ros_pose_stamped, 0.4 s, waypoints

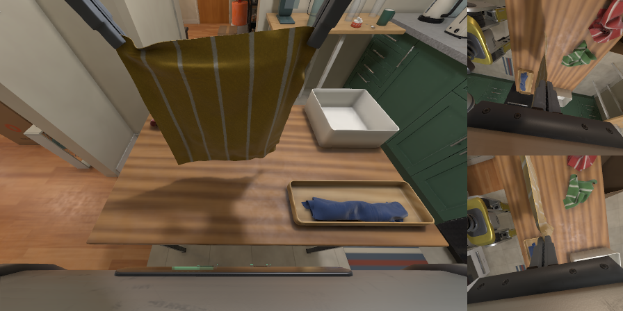R 399 -126 1252, 0 26 -97, 100 0 0, 2. L 400 182 1251, 0 -42 -91, 100 0 0, 2. Base. Head 0 54. Camera 112 0 1338, 58 0 -81, 0 -100 0
right_pose: {position: {x: 0.3991, y: -0.1263, z: 1.2516}, orientation: {x: -0.702, y: -0.700, z: -0.091, w: 0.093}}
right_gripper: {position: 0.0018}
left_pose: {position: {x: 0.4001, y: 0.1820, z: 1.2515}, orientation: {x: 0.692, y: 0.688, z: -0.152, w: 0.154}}
left_gripper: {position: 0.0018}
base: {forward: 0.0000, left: 0.0000, turn_left: 0.000}
head: {pan: 0.000, tilt: 0.948}

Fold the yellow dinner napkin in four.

right_pose: {position: {x: 0.4563, y: -0.1265, z: 1.2421}, orientation: {x: -0.701, y: -0.701, z: -0.093, w: 0.094}}
right_gripper: {position: 0.0029}
left_pose: {position: {x: 0.4564, y: 0.1819, z: 1.2417}, orientation: {x: 0.692, y: 0.689, z: -0.150, w: 0.153}}
left_gripper: {position: 0.0030}
base: {forward: 0.0005, left: 0.0000, turn_left: 0.000}
